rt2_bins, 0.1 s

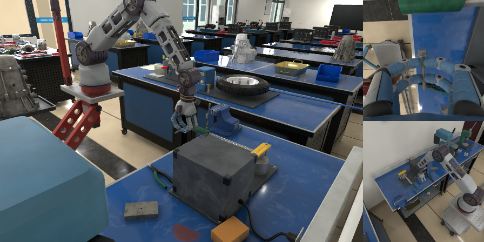R 278 -577 950, -2 9 -100, 0 -100 -9, 2, tips 18 -10 130, 18 8 130, -18 9 130, -18 -9 130. Camera -492 -1247 1456, 68 60 -41, 67 -74 2

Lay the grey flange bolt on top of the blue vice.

0 149 129 133 128 128 128 255 128 128 128 128 128 128 128 128 128 128 128 128
